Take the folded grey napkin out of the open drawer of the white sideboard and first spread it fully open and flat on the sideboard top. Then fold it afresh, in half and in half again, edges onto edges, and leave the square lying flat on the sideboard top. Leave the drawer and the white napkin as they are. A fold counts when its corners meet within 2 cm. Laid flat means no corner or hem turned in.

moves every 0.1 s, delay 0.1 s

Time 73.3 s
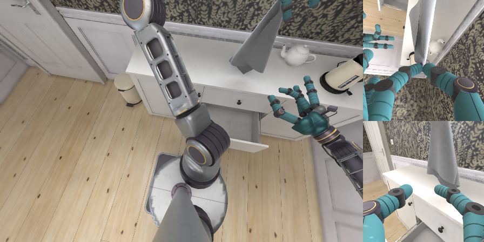C569 R620657347441504581581505559050t500459732i537665706m500538735r463664707e617594197 L592575411552585506493497600000t500513732i537376732m500486736r463376732e469570369

R485524492507492504500 L469501467497517502500e490512501
R486523493507492504500 L470502468497516503500e487502493
R488519494507493503500 L474501471497514503500e488495489
R490515495505494502500 L479500476497511502500e492498493
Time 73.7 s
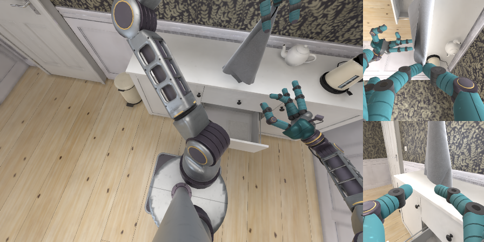C569 R614668344432492573573502569050t500459732i537665706m500538735r463664707e621612201 L579576397551586494516497599000t500513732i537376732m500486736r463376732e461575367

R492511496503496501500 L484499484497508502500e497499496
R494506498502498500500 L489499490498506501500e499497497
R497502499 Le501497499
R498499499500500500500
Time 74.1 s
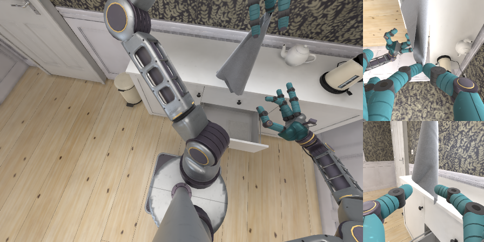C569 R612672343428488569569499572050t500459732i537665706m500538735r463664707e621621205 L574576391549586488526499596000t500513732i537376732m500486736r463376732e457574363

R499498499 L498498499
hold
hold
hold
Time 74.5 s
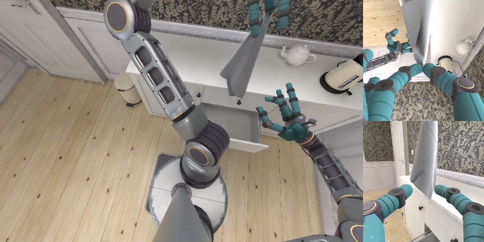C569 R612672342428488569569500572050t500459732i537665706m500538735r463664707e621622205 L574576391548586487527500596000t500513732i537376732m500486736r463376732e457574363

hold
hold
hold
hold
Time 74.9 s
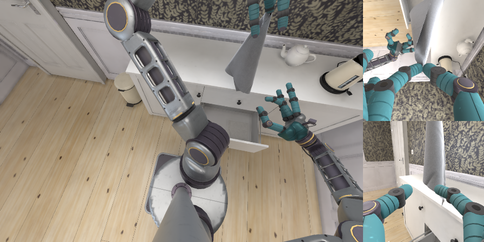C569 R612672343428488569569500572050t500459732i537665706m500538735r463664707e621622205 L574576391548586487527500596000t500513732i537376732m500486736r463376732e457574363

hold
hold
hold
hold
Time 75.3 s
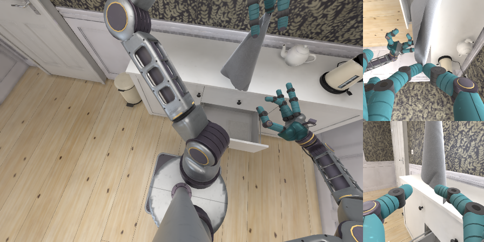C569 R612672343428488569569500572050t500459732i537665706m500538735r463664707e621622205 L574576391548586487527500596000t500513732i537376732m500486736r463376732e457574363

hold
hold
hold
hold
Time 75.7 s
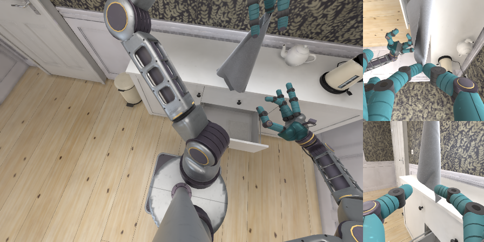C569 R612672343428488569569500572050t500459732i537665706m500538735r463664707e621622205 L574576391548586487527500596000t500513732i537376732m500486736r463376732e457574363

hold
hold
hold
hold
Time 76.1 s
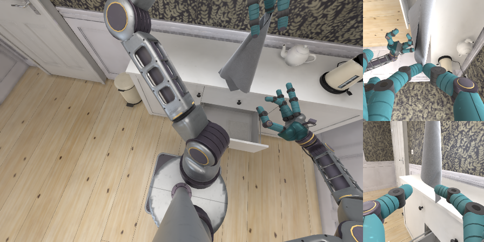C569 R612672343428488569569500572050t500459732i537665706m500538735r463664707e621622205 L574576391548586487527500596000t500513732i537376732m500486736r463376732e457574363

hold
hold
hold
hold
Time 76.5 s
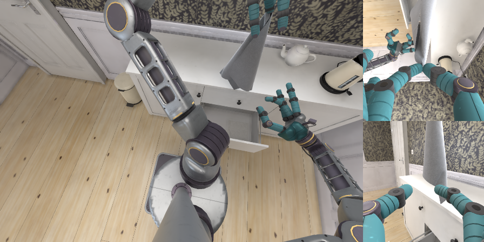C569 R612672343428488569569500572050t500459732i537665706m500538735r463664707e621622205 L574576391548586487527500596000t500513732i537376732m500486736r463376732e457574363

hold
hold
hold
hold
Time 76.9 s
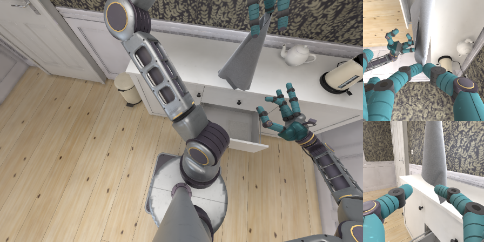C569 R612672343428488569569500572050t500459732i537665706m500538735r463664707e621622205 L574576391548586487527500596000t500513732i537376732m500486736r463376732e457574363

hold
hold
hold
hold
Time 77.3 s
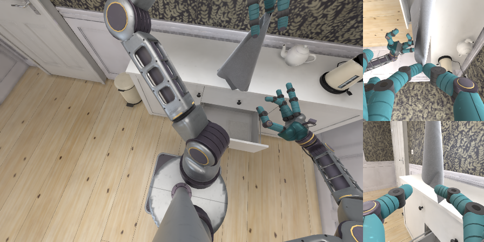C569 R612672343428488569569500572050t500459732i537665706m500538735r463664707e621622205 L574576391548586487527500596000t500513732i537376732m500486736r463376732e457574363

hold
hold
hold
hold
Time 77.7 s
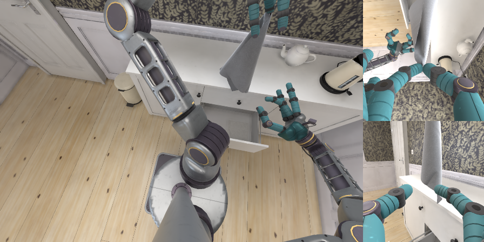C569 R612672343428488569569500572050t500459732i537665706m500538735r463664707e621622205 L574576391548586487527500596000t500513732i537376732m500486736r463376732e457574363

hold
hold
hold
hold
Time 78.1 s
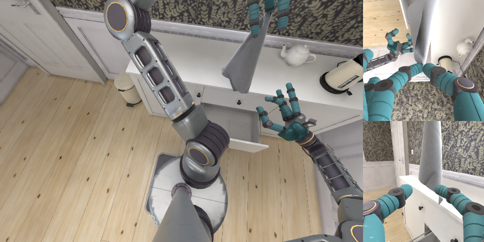C569 R612672343428488569569500572050t500459732i537665706m500538735r463664707e621622205 L574576391548586487527500596000t500513732i537376732m500486736r463376732e457574363

hold
hold
hold
hold
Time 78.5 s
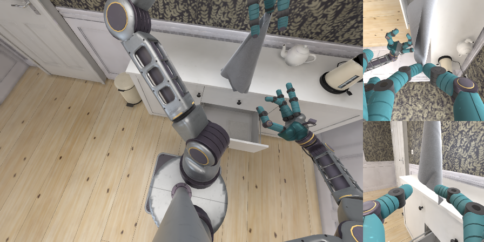C569 R612672343428488569569500572050t500459732i537665706m500538735r463664707e621622205 L574576391548586487527500596000t500513732i537376732m500486736r463376732e457574363

hold
hold
hold
hold
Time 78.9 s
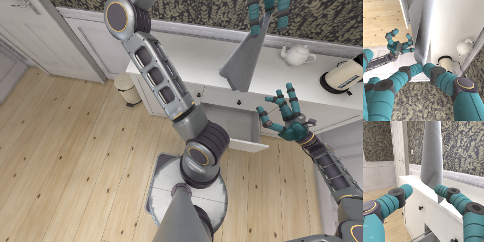C569 R612672343428488569569500572050t500459732i537665706m500538735r463664707e621622205 L574576391548586487527500596000t500513732i537376732m500486736r463376732e457574363

hold
hold
hold
hold
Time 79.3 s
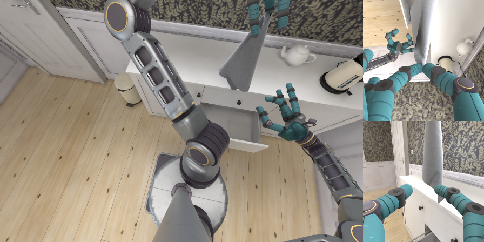C569 R612672343428488569569500572050t500459732i537665706m500538735r463664707e621622205 L574576391548586487527500596000t500513732i537376732m500486736r463376732e457574363

hold
hold
hold
hold
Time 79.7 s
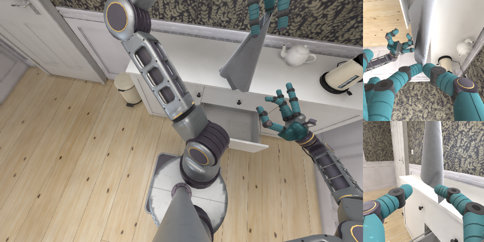C569 R612672343428488569569500572050t500459732i537665706m500538735r463664707e621622205 L574576391548586487527500596000t500513732i537376732m500486736r463376732e457574363

hold
hold
hold
hold
hold
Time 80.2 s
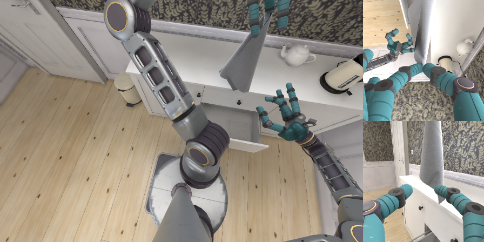C569 R612672343428488569569500572050t500459732i537665706m500538735r463664707e621622205 L574576391548586487527500596000t500513732i537376732m500486736r463376732e457574363

hold
hold
hold
hold
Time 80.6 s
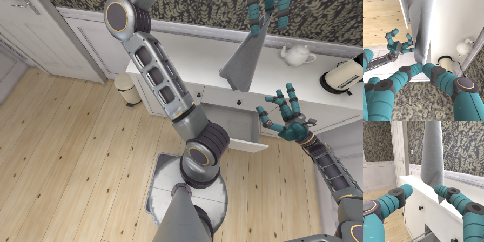C569 R612672343428488569569500572050t500459732i537665706m500538735r463664707e621622205 L574576391548586487527500596000t500513732i537376732m500486736r463376732e457574363

hold
hold
hold
hold
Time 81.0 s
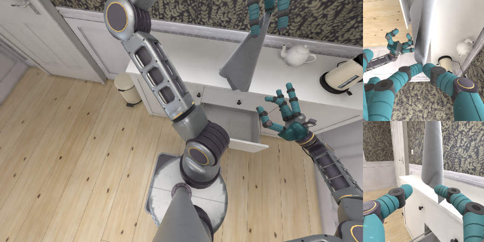C569 R612672343428488569569500572050t500459732i537665706m500538735r463664707e621622205 L574576391548586487527500596000t500513732i537376732m500486736r463376732e457574363

hold
hold
hold
hold
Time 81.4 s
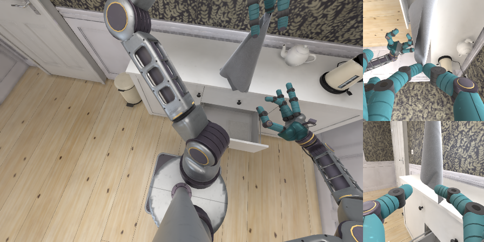C569 R612672343428488569569500572050t500459732i537665706m500538735r463664707e621622205 L574576391548586487527500596000t500513732i537376732m500486736r463376732e457574363

hold
hold
hold
hold
R497498499 L498498498500496500500
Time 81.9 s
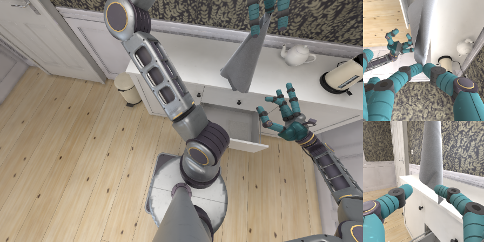C569 R612672343428488569569500572050t500459732i537665706m500538735r463664707e621622205 L574576391548586487527500596000t500513732i537376732m500486736r463376732e457574363

R496498498500501500500 L498498497500492500500
R495498497500502500500 L497497496500487500500
R494498497500503500500 L497497496500483500500
R493498497500503500500 L497497496500481500500
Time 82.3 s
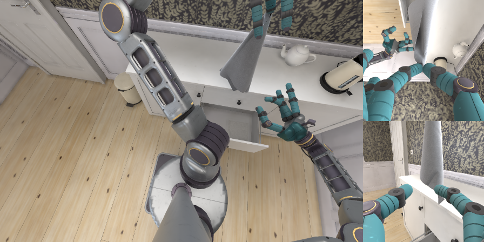C569 R611672342429488570570500571050t500459732i537665706m500538735r463664707e622621203 L574576390549587492516500599000t500513732i537376732m500486736r463376732e454571358

R494498497500503500500 L498498497500481499500
R494497497500503500500 L498498497501482499500
R494497497500502499500 L498498497500482500500
R494498497500502499500 L498497496500482500500
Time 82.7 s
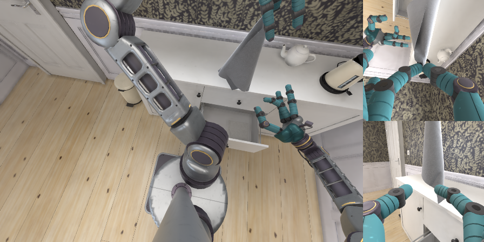C568 R609672342433487573574500568050t500459732i537665706m500538735r463664707e622618199 L574576390550587507486500599000t500513732i537376732m500486736r463376732e448566348

R494498498500502500500 L498497496500482500500
R493498498499503500500 L498497496500482499500
R493497497499503500500 L498497496500482499500
R494498497500503499500 L498497496500482500500
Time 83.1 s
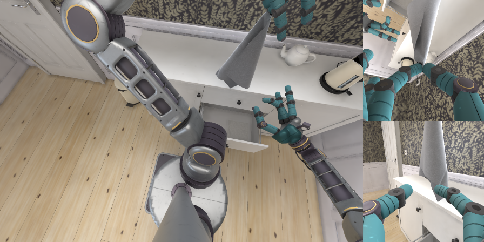C568 R606672341436487575576500565050t500459732i537665706m500538735r463664707e622616195 L573576390546587520459500591000t500513732i537376732m500486736r463376732e445558336

R494499497500502499500 L499497496500482500500e505482479
R494498497500502500500 L499498497500482500500
R494498498500503500500 L498498498500483500500
R493497498 L498497497500483500500
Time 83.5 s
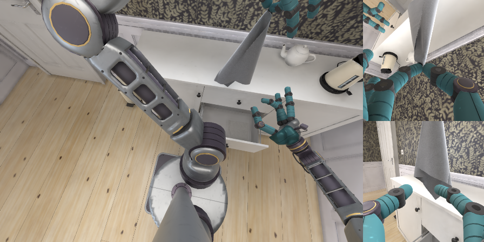C568 R605672341439488578579500562050t500459732i537665706m500538735r463664707e622615191 L573576389538587533435500576000t500513732i537376732m500486736r463376732e447550326

R494498497500502500500 L499497496500482500500
R494498497500503500500 L500498497500482500500
R493498497500503500500 L500498497500482500500
R493497498500502499500 L499498497500482500500
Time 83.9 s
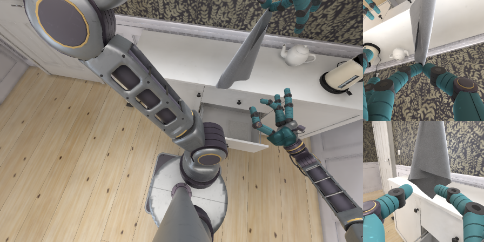C568 R602671340442487581581500558050t500459732i537665706m500538735r463664707e623614187 L573575389528587542416500555000t500513732i537376732m500486736r463376732e452541316

R493498497499502499500 L499498497500482500500
R494498497500503500500 L500498498500482500500
R494498497500503500500e500499495 L500497498500482500500
R494498497500502500500e499496496 L500497498500483501500
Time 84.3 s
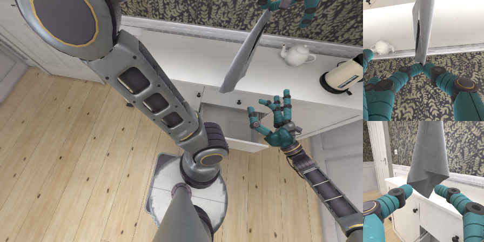C568 R600671340446488583584500555050t500459732i537665706m500538735r463664707e622613183 L573575388515587548404500529000t500513732i537376732m500486736r463376732e461532308

R494498498500502500500 L499498499500482501500
R493499498500502500500 L500498499500482500500
R493498497500502500500 L500498498500482500500
R493498497500503499500 L500498498500482500500
